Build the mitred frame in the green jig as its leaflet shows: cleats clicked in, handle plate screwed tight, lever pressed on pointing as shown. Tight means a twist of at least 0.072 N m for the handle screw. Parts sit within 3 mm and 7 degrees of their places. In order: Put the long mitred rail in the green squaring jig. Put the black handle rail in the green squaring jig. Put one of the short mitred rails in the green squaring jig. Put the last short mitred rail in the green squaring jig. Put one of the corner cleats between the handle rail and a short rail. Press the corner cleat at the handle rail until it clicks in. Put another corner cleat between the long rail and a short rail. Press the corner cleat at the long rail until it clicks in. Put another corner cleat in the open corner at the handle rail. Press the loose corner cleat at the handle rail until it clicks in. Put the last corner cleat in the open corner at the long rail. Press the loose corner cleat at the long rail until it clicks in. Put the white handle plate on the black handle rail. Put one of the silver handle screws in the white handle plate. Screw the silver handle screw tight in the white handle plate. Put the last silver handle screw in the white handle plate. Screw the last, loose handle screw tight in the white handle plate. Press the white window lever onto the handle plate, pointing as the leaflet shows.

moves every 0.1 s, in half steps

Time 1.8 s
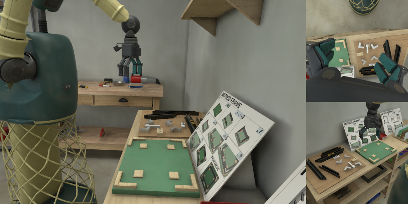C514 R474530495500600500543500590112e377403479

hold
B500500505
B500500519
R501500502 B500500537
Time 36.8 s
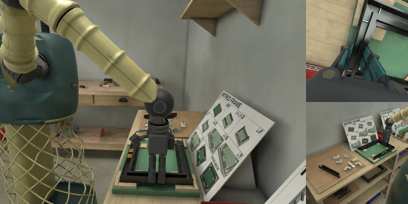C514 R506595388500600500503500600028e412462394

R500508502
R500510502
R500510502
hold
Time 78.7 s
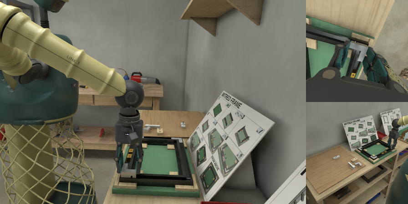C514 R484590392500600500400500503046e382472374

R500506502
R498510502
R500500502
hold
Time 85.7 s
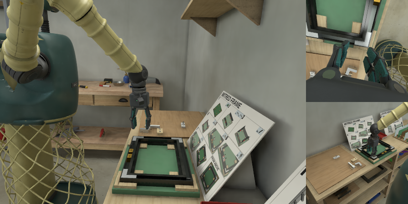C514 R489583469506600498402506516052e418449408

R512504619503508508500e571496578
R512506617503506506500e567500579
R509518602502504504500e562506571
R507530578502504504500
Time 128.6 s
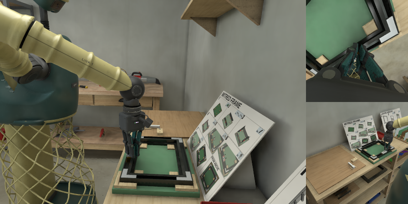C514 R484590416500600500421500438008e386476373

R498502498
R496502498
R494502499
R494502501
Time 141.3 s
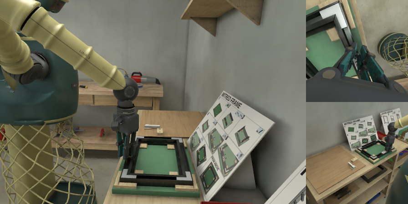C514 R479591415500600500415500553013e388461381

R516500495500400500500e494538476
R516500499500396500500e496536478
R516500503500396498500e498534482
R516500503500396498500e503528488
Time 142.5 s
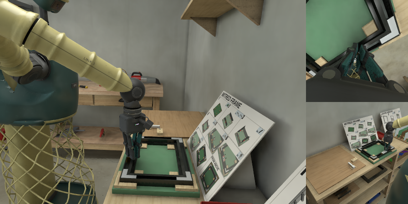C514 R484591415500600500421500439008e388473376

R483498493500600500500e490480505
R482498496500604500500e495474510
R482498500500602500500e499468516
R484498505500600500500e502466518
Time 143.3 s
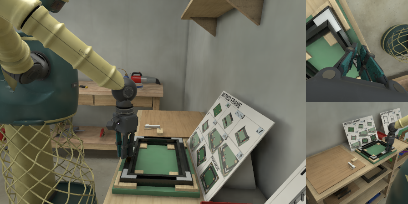C514 R478591416501600500434500575013e389459383

hold
hold
R502500498500482500500
R508500495500442500500e492526483
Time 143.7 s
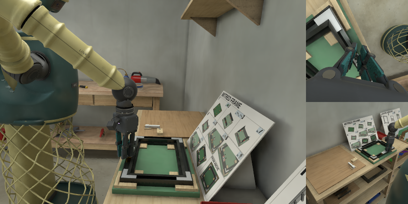C514 R478591416500600500427500568013e389459383

R513498493500412500500e490540475
R515500493500402500500e494540476
R516500497500400500500e498536480
R516500501500398500500e501532484
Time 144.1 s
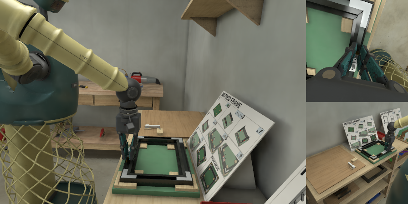C514 R481591414500600500400500500013e387468377

R516500505500396500500e500540480
R517500507500396500500e498544478
R513500509500400500494e503532488
R509500507500432498500e504516496
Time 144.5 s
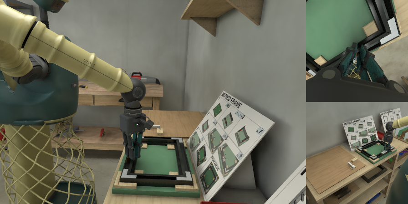C514 R484591415499600500422500437011e388476374

R503498506500472498500e500506498
R500498502500496500497
R500498500500504500500
R496498498500536500500e508462519
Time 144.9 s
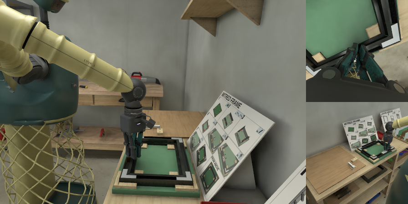C514 R485591416500600500428500431008e388476374

R489498493500578500500
R485498493498600500500
R482498496500604500500
R482498500500604500500e502464520
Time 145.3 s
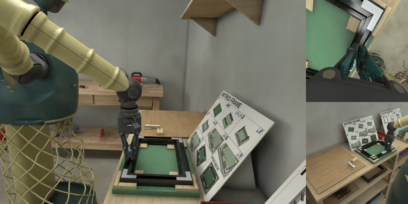C514 R481591414500600500400500498008e389466379

R484498501500604500500e504464522
R485498507500604502500e511458529
R487498511500604502500e517454535
R491498511498584500500e517462531
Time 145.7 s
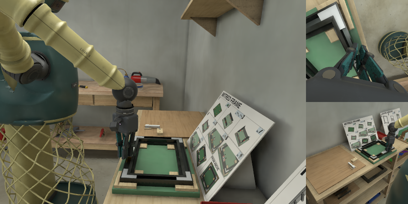C514 R478591416500600500427500569008e390457385

R499498506498544500500e510482517
R502500502
hold
hold
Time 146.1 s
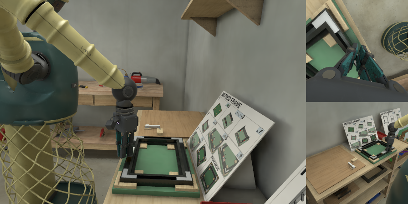C514 R477591416500600500436500577008e391455387

R500500500500500500500
hold
hold
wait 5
R500500502500500500505
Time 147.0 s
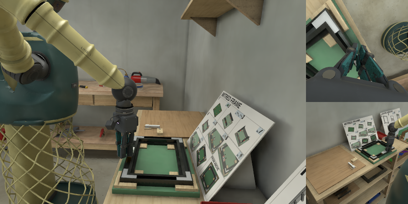C514 R477591416500600500436500577008e391455387

hold
hold
R500498500
R500498500500494500500
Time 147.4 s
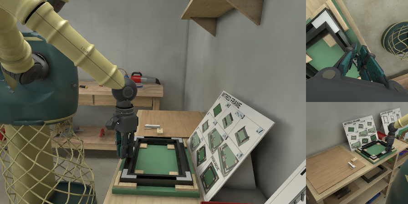C514 R477591416500600500436500577013e391455387

R506498497500456500500
R512500495500418500500e489538471
R516502495500404500500e489546467
R518500494500398500500e494544472
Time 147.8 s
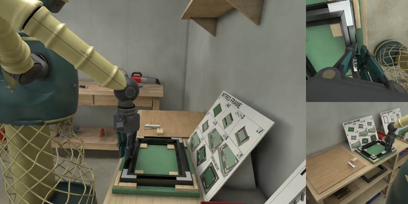C514 R479591415500600500410500544013e389462382

R518500500500396500500e496538476
R516498505500396500500e498536480
R517498507500396500500e501532484
R515500509500396498500e501528488
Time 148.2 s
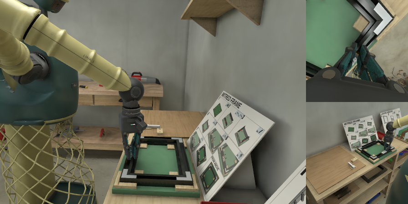C514 R483591415499600500409499458013e389470377

R511500509500420498494e501518492
R504500506500462500500
R500498502
hold
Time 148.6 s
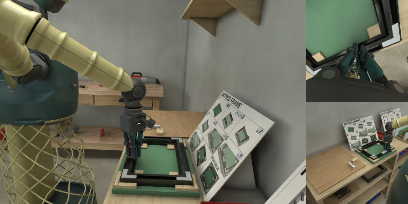C514 R485591416500600500431500428008e390472376

R496498498500524500500
R492498495500566500497
R487498493500594500500e495478508
R484498495500602500500e493476509
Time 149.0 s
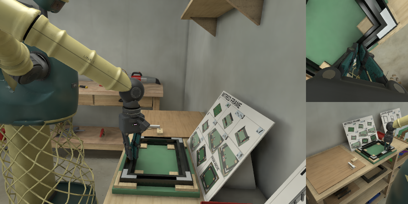C514 R483591415500600500407500463008e389469377

R482498498500606500500e497468516
R482498502500604500500e502462522
R484498505500604500500e506460526
R487498511500604502500e515456531
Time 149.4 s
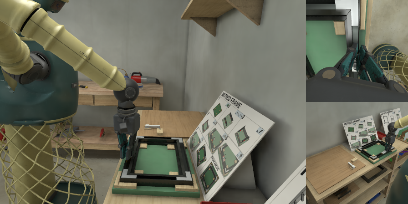C514 R479591415501600500409501541008e389461382

R489496511500594502500e517458533
R495498508500554502500e512476521
R498498504500518500500e503492508
hold
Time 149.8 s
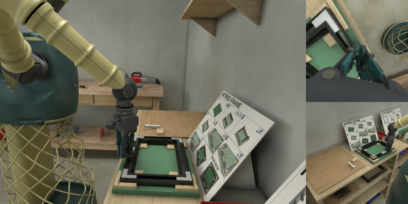C514 R477591416500600500436500576008e391455386

R500498500500500500500
hold
hold
R500498502500500500505
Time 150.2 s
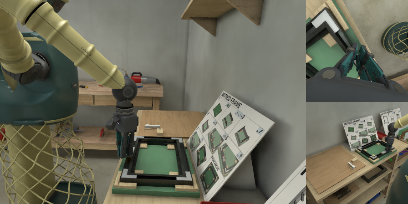C514 R477591416500600500436500577008e391455386

hold
hold
R500498502
hold
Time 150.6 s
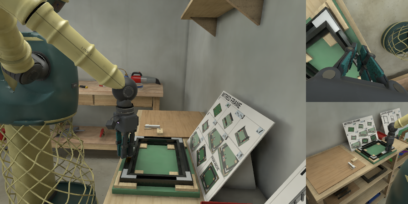C514 R478591416500600500436500577013e391455386

R504500498500472500500
R509500493500428500500e487534471
R513500491500404500500e485546465
R515502493500398500500e489544471
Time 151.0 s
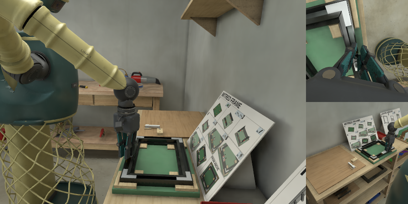C514 R479591415500600500408500540013e389461382

R516502499500396500500e496540476
R516498503500396500500e498536480
R517498507500396500500e501532484
R517500507500396498500e503532486
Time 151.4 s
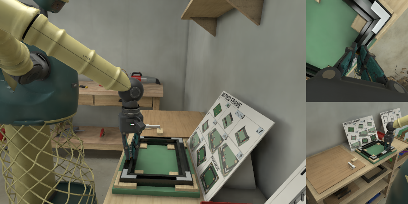C514 R483591415499600500407499463013e389469377

R513500509500410500494e503522490
R507500507500448500500e504510496
hold
R500498502500498498497
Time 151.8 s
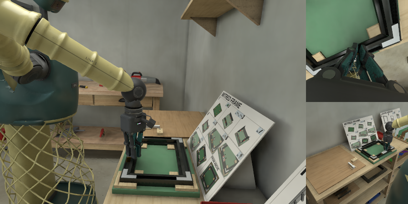C514 R485591416500600500431500428008e390472376

R498498500500514500500
R492500495500554500500
R487500493500590500500e493480507
R484500495500602500500e493478509
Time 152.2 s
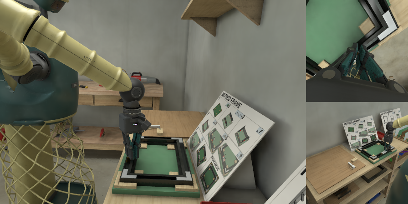C514 R483591415500600500409500458008e389470377

R482500498500604500500e497470514
R482500502500604500500e502464520
R484500505500604502500e506462524
R485498509500604502500e513458529
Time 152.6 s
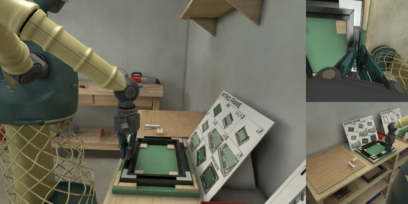C514 R479591415501600500406500535008e388463381

R487498513498602502505e517454535
R493498511500568502500e514468527
R501500506500526500500e507488511
R500500500
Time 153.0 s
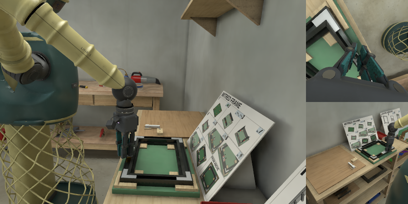C514 R478591417500600500436500576013e391456386

R500500500500496502500
R504500498500464502500
R510500495500422500500e487536471
R513500493500402500500e485546465
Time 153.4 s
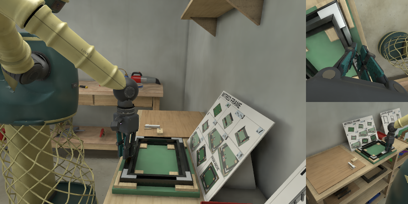C514 R479591416500600500416500555013e390460383

R515500493500396500500e489544471
R518500496500396500500e494536478
R516498503500396500500e498532482
R517498507500396500500e501530484
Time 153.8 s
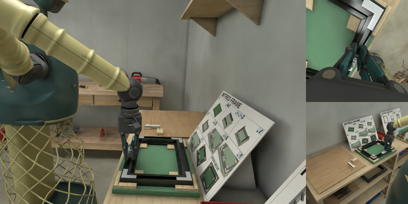C514 R482591415499600500402499478013e388469378

R517500509500396498500e505528488
R511502509500416500494e503520492
R504500506500458500500
hold
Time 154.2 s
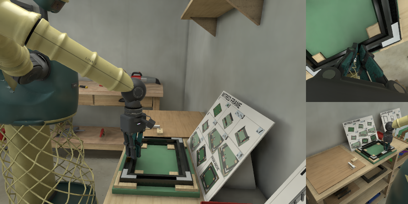C514 R485591416499600500430499428008e389473376

R500498502500500500497
R498498500500520500500
R492498495500562498500
R485498493500594498500e490480505
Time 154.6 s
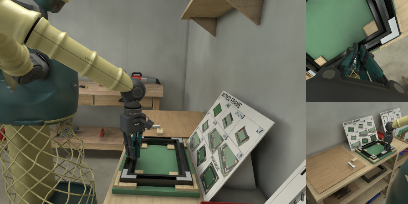C514 R484591415500600500417500445008e389471377

R484498495500602500500e495478508
R484498497500604500500e497470514
R484498501500604500500e502464520
R484498505500602500500e506462524
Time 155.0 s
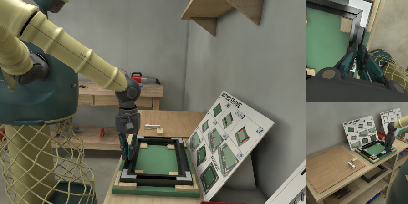C514 R480591415500600500402500520008e388465379

R485498509500604502500e511458529
R487498511500598502505e515458533
R493498509500560500500e512472523
R498498504500520500500e505490508
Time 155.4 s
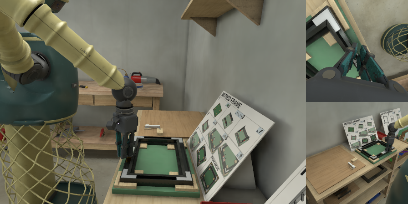C514 R478591417500600500434500576013e390457385

hold
R500500500500494502500
R506500497500456500500
R512500495500416500500e487538471
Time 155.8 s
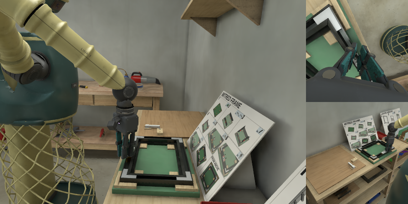C514 R478591416500600500425500566013e390458384

R515500493500398500500e487546467
R517500492500396500500e492542473
R518500498500396500500e496536478
R516500505500396500500e501532484
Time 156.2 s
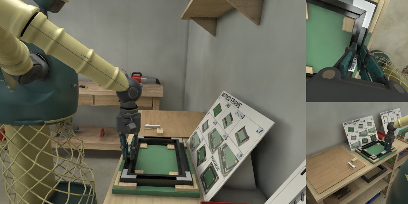C514 R482591415500600500400500494013e388467378

R515498507500396500500e503530488
R515500511500396500494e505526490
R511500509500424498500e503518492
R504500504500466498500
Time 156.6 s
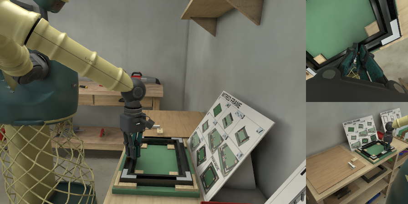C514 R485591416500600500429500430008e389473376

R500500502500494500497
hold
R496500498500528500500
R491500493500570498500e492486505
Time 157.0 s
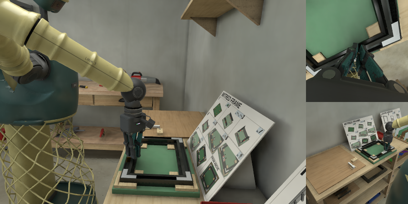C514 R485591416499600500429500430008e389472376

R485500491500598500500e493480507
R483500493500604500500e495472512
R484500497498604500500e499466516
R484500501498602500500e504466520
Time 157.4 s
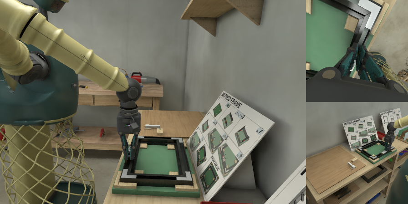C514 R481591415500600500400500504008e388467378

R484500505500600500500e506462524
R487500509500602502500e510460527
R489500511500594502500e517460531
R495500508500554500500
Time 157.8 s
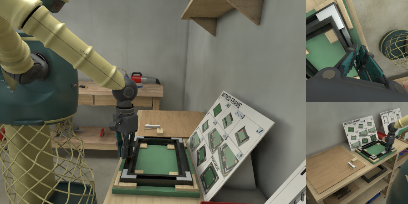C514 R478591416500600500430500571008e390458384

hold
R500500500500502502500
hold
hold
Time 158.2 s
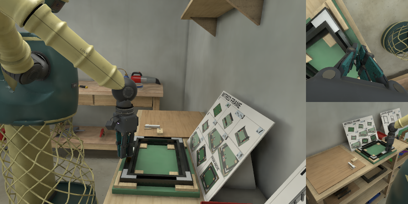C514 R477591416500600500436500577008e390457385

R500498502500500500500
hold
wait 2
R500498502500500500506
hold
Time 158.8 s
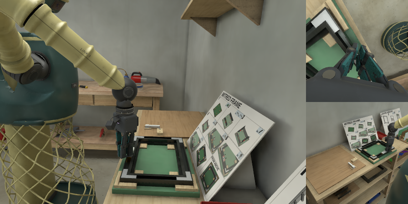C514 R477591416500600500436500577009e390457385

hold
hold
R500500500500494500500
R506500497500458500500
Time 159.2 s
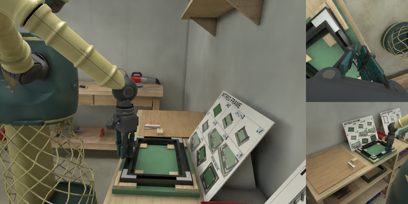C514 R478591416500600500435500576014e390457384

R511500493500418500500e490536475
R515500493500402500500e489544471
R516500495500398500500e494540474
R518498498500396498500e496536478
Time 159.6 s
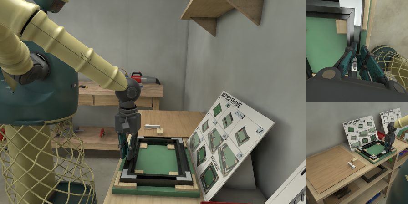C514 R480591415499600500403499526014e388466379

R516498505500396498500e501532484
R515500507500394500500e503530486
R515502509500396500500e505530488
R513502507500420500493
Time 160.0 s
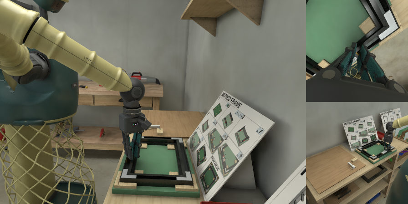C514 R484591416500600500420500440014e389472376

R504500506500462500500
hold
hold
R496498498500526500500
